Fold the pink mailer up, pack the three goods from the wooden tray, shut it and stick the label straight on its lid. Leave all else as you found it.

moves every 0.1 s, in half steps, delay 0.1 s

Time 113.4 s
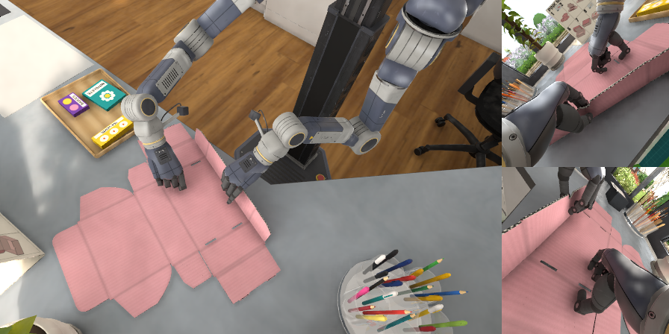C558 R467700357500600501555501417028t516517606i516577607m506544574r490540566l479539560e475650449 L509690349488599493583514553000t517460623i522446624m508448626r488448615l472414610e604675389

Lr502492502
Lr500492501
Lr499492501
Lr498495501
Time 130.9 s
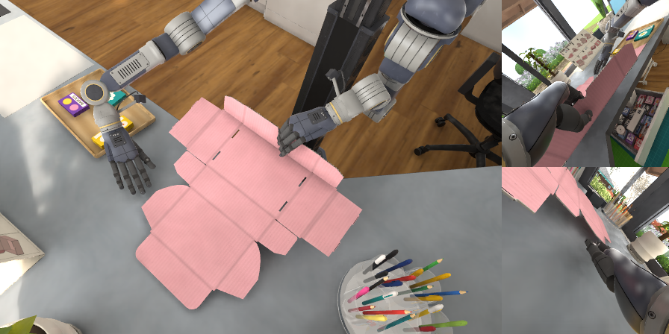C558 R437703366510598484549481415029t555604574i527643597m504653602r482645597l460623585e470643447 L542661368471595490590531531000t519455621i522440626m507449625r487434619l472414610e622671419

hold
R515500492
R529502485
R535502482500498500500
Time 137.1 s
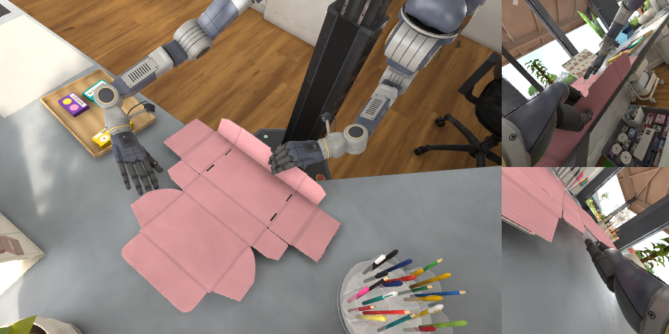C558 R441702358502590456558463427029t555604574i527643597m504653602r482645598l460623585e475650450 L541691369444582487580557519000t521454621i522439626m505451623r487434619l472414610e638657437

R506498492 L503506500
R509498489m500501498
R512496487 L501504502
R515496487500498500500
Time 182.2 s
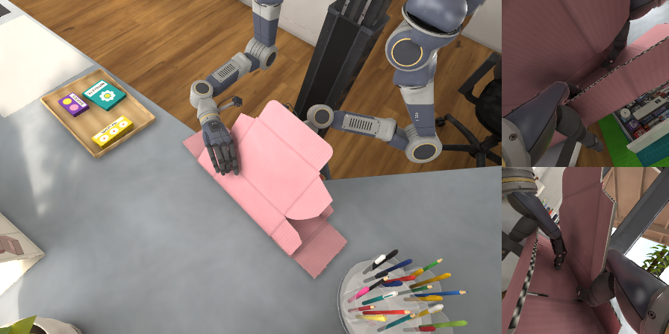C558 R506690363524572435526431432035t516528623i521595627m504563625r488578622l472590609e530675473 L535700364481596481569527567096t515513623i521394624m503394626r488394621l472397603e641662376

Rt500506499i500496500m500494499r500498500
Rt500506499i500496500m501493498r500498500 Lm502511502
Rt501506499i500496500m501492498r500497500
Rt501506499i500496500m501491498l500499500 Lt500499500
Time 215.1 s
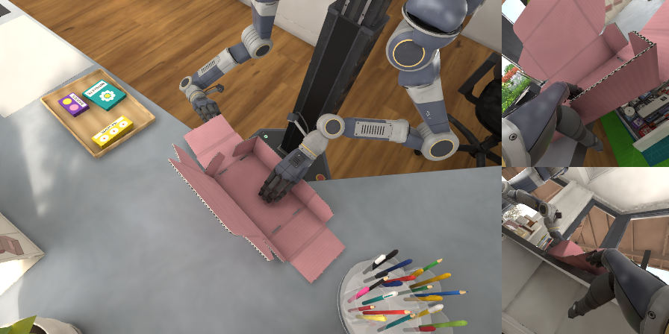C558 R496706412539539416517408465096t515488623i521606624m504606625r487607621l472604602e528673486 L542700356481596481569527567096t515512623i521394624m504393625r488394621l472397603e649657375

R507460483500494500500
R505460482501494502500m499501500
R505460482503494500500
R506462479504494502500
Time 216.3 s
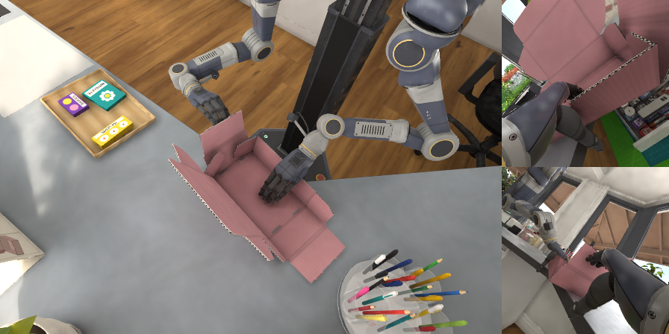C558 R500683395550556434533417455096t515488623i521606624m503606625r487607621l472604602e524674483 L542700356481596481569527567096t515512623i521394624m504393625r488394621l472397603e649657375

R504476459516490512500
R504476456515490514500
R504478459513492512500m501500500
R503488476i500499500
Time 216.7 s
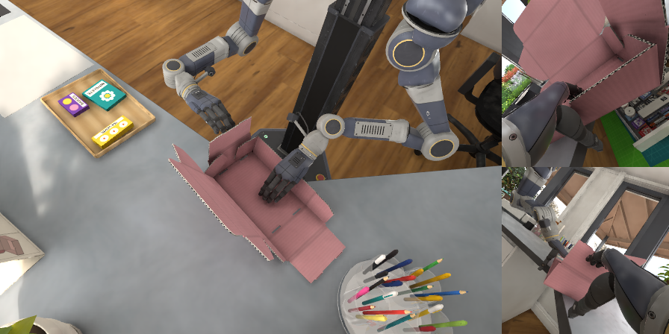C558 R501678387549567444543425450096t515488623i521607624m504606625r487607621l472604602e506670486 L542700356481596481569527567096t515512623i521394624m504393625r488394621l472397603e649657375

Rm500501500
R502500499
Rm499502500
Lt499500500
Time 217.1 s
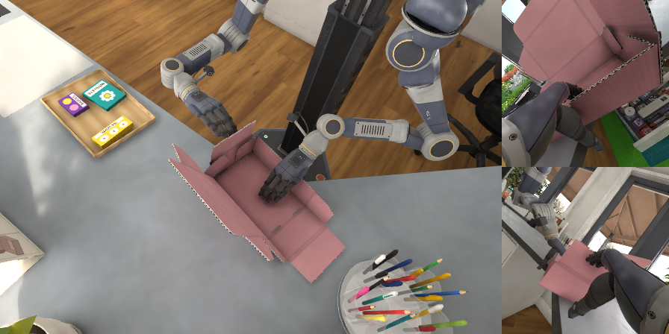C558 R501677385548568445545427449096t515488623i521606624m504605625r487607621l472604602e505670486 L542700356481596481569527567096t515512623i521394624m504394625r488394621l472397603e649657375

hold
Lm500517503
Rm500502499
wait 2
Rm500502500 Lt501500500
hold
Lm501517502
hold
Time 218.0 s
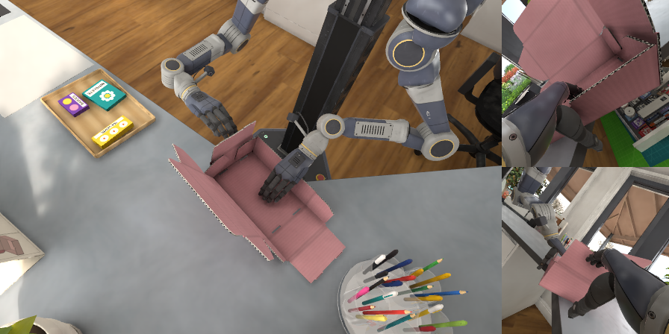C558 R501677385548568445545427449096t515488623i521606624m504607626r487607621l472604602e506670486 L542700356481596481569527567096t515512623i521394624m504394625r488394621l472397603e649657375

hold
hold
hold
hold
hold
hold
hold
Lm501516502
hold
hold
Rm500501500
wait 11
Rm500500501
hold
hold
Rm500500499
hold
hold
hold
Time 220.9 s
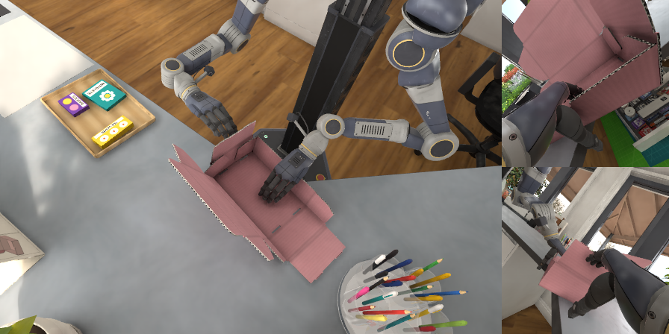C558 R501677385548568445545427449096t515488623i521606624m504606626r487607621l472604602e506670486 L542700356481596481569527567096t515512623i521394624m504393625r488394621l472397603e649657375

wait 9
Rm500500501
hold
hold
hold
Lm500516503
hold
hold
Rm500500499
hold
Lm501516502
hold
hold
Rm500501500
hold
hold
hold
hold
hold
hold
hold
Rm500501501
hold
hold
hold
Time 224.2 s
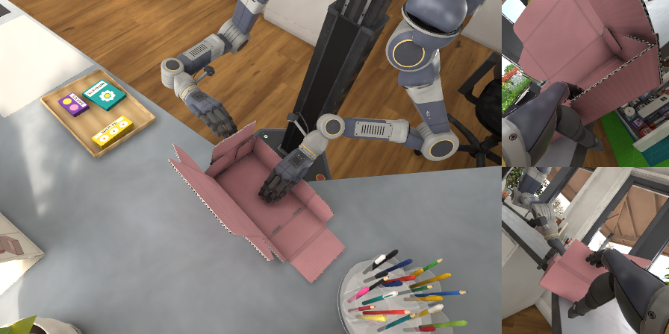C558 R501677385548568445545427449096t515488623i521606624m504606626r487607621l472604602e506670486 L542700356481596481569527567096t515512623i521394624m504394625r488394621l472397603e649657375

hold
hold
Rm500501499
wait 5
R489500515
R478502533497502500500
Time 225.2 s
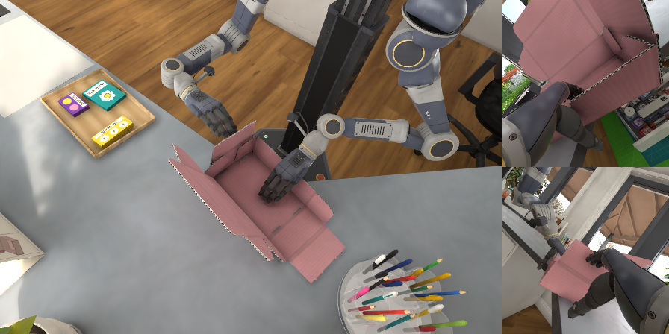C558 R501677386549568445545427449096t515488623i521606624m504606625r487607621l472604602e506670486 L542700356481596481569527567096t515512623i521394624m504394625r488394621l472397603e649657375

R472504538497504500500
R471504536499504498500 Lm501515502
R471506536497506497500
R472510535497506497500m500499500
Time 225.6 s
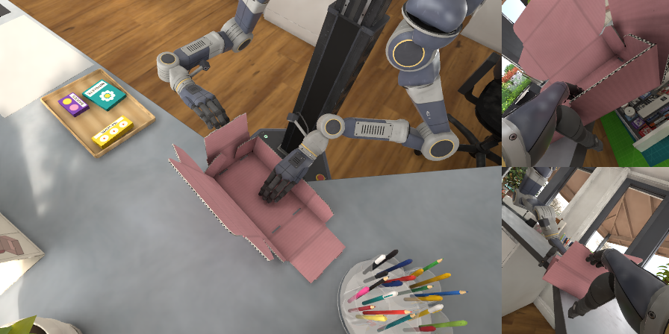C558 R494678394547567442542425449096t515488623i521606624m504607625r487607621l472604602e509670489 L542700356481596481569527567096t515512623i521394624m504394625r488394621l472397603e649657375

R475512535497506497500
R478512535497506497500
R487508522
hold
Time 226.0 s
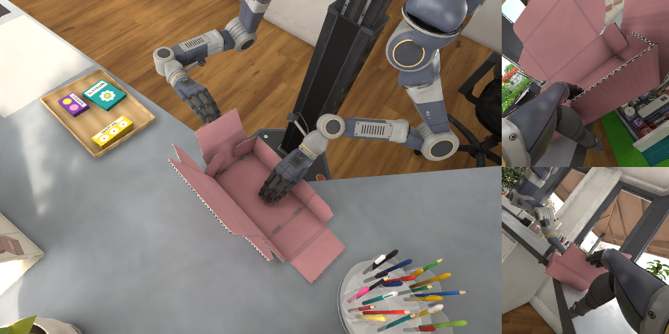C558 R489681402546564438538423449096t515488623i521606624m504606625r487607621l472604602e512671490 L542700356481596481569527567096t515512623i521394624m504393625r488394621l472397603e649657375

hold
R502500499
Lm501516502
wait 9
Lm500516503
hold
hold
hold
hold
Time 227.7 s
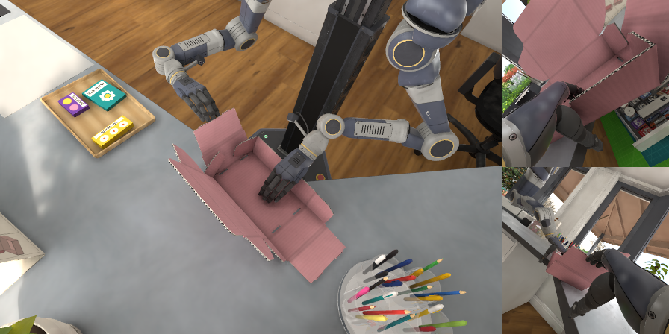C558 R489681402546564438538423449096t515488623i521606624m504606625r487607621l472604602e512671491 L542700356481596481569527567096t515512623i521394624m504393625r488394621l472397603e649657375

hold
hold
hold
Lm501516502
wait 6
Lm501516503
hold
hold
hold
R503502500 Lm501517502
R505506503502500499500
R508510503503500497500
R510512505502500496500
R514512507502500496500e515502502
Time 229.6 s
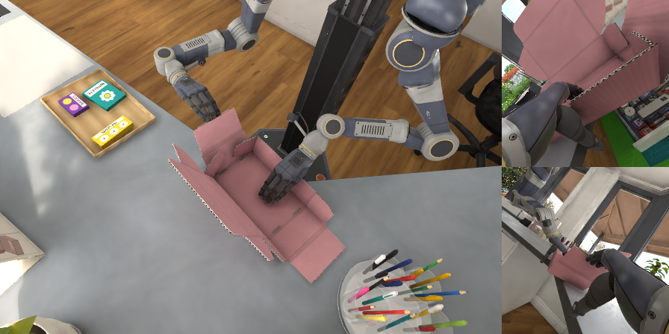C558 R490682403547564439537423448096t515488623i521606624m504606625r487607621l472604602e514671490 L542700356481596481569527567096t515512623i521394624m504394625r488394621l472397603e649657375

R517512507503502495500
R518514505502502493500e520502504
R520516504502500493500
R521516506503500492500
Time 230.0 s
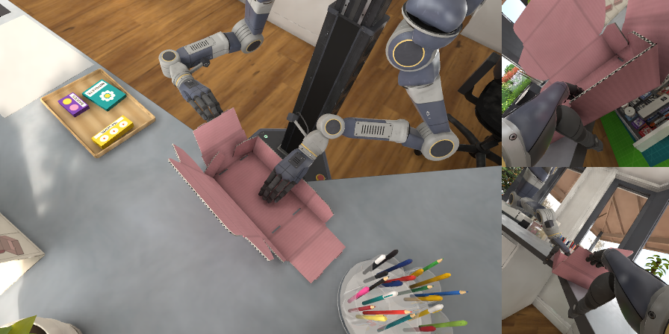C558 R494685404549563439533422446096t515488623i521606624m504606625r487607621l472604602e519672491 L542700356481596481569527567096t515512623i521394624m504394625r488394621l472397603e649657375

R524516503502500490500e524502500
R527514500501500492500
R528512499501500492500e526502496
R529508496501500492500e526504490 Lt499500500
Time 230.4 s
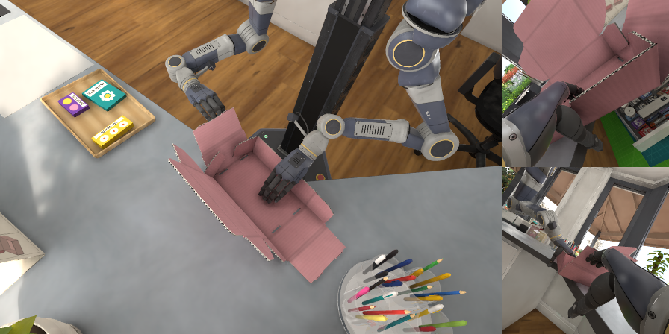C558 R499688405553560440527421445096t515488623i521606624m504606625r487607621l472604602e525672490 L542700356481596481569527567096t515512623i521394624m504394625r488394621l472397603e649657375

R527506492499500490500e526504488
R525504489498500491500i500499500e525504483
R524500485496500493500e523504480
R522498483496498493500i500499501e521504479 Lt500499500
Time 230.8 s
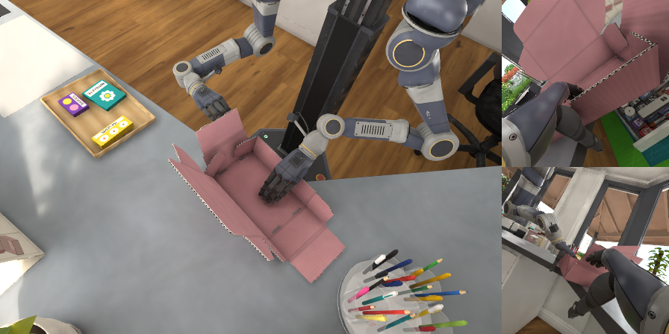C558 R505689403557555439521418447096t515488623i521605624m504606625r487607621l472604602e530673487 L542700356481596481569527567096t515513623i521394624m504394625r488394621l472397603e649657375

R520494480496498495500i500499501e519504476
R516492478495498497500i501500500e516504475
R511490477495500497500i501501499e512504474 Lt501501500m500516502
R506488476493500498500
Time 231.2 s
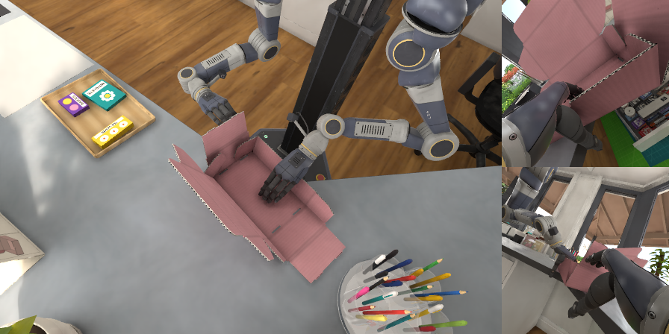C558 R510688398559550437519415450096t515488623i521603625m504606625r487607621l472604602e534674481 L542700356481596481569527567096t514512623i521394624m504394625r488394621l472397603e649657375

R501484477493498501500i500502499e505504472
R499484477494498502500i499499501
R491484478495500504500i499496501
R491486481495498504500i499496501
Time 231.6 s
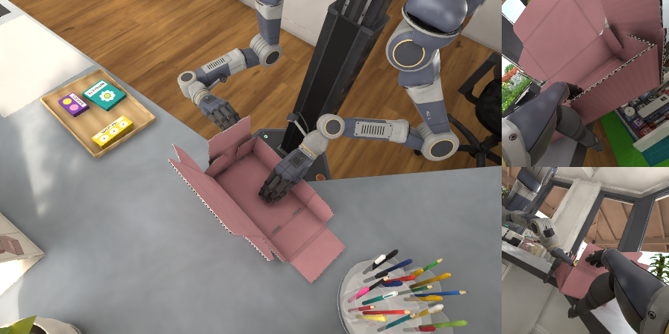C558 R509684393559548435520413455096t515488623i521603625m504605625r487607621l472604602e533675476 L542700356481596481569527567096t515513623i521394624m504393625r488394621l472397603e649657375

R485486483497500505500i500501500m500501500 Lt500499500
R482488486497500508500i500505499
R481490490498500510500m500502500
R479490492499500508500e481500487 Lm501517503
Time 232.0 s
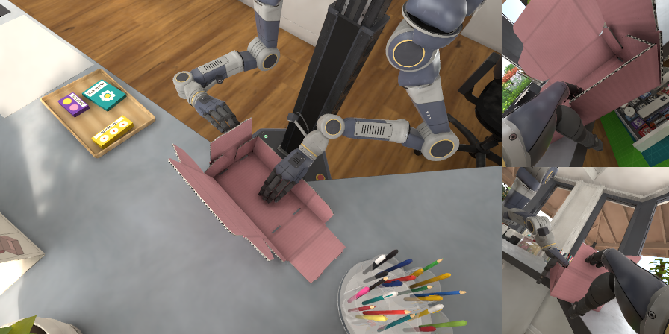C558 R506682390557549434525413457096t515488623i521605624m504606625r487607621l472604602e531675471 L542700356481596481569527567096t515512623i521394624m504393625r488394621l472397603e649657375

R478494496501498507500 Lt500501500
R470496500501500510500
R469498504503500513500e470502500
R476500506505498509500
